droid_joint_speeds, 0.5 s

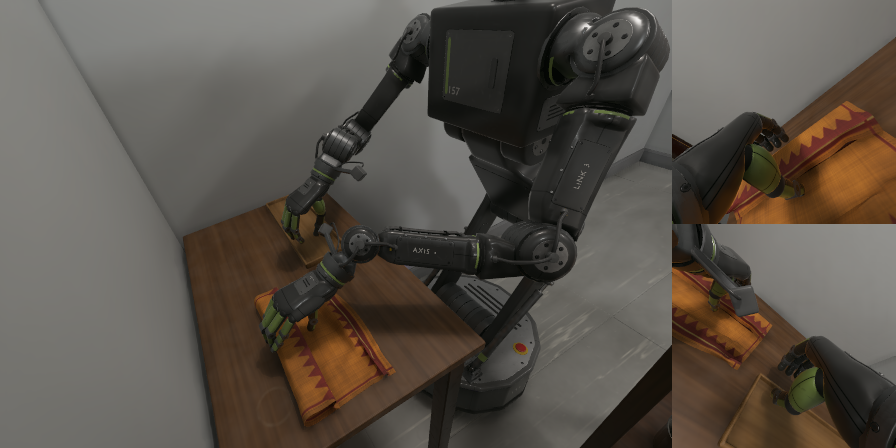R joints 33 25 -49 112 9 -82 48, 502 -81 86, 14 1 -99, 99 10 14, 28, tips 15 25 124, 21 68 125, 4 68 125, -13 69 121, -27 71 109. L joints 32 14 -39 82 -9 -53 44, 635 111 41, 38 3 -93, -93 2 -38, 63, tips 15 1 124, 21 -77 126, 4 -76 125, -12 -76 121, -27 -87 110. Torso joints 451. Base. Camera 652 504 549, -29 -75 -60, -88 45 -14

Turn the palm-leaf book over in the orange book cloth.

[0.00, 0.00, 0.00, 0.00, 0.00, 0.00, 0.00, 0.71, 0.000, 0.000, 0.000, 0.000, 0.000, 0.000, 0.000, 0.000, 0.000, 0.000, 0.000, 0.000, 0.000, 0.000, 0.000, -0.04, -0.01, 0.00, 0.00, -0.12, 0.06, 0.06, 0.35, 0.000, -0.006, 0.000, 0.000, -0.010, 0.000, 0.000, -0.011, 0.000, 0.000, -0.012, 0.000, 0.000, -0.003, -0.002, 0.000, 0.000, 0.000, 0.000]
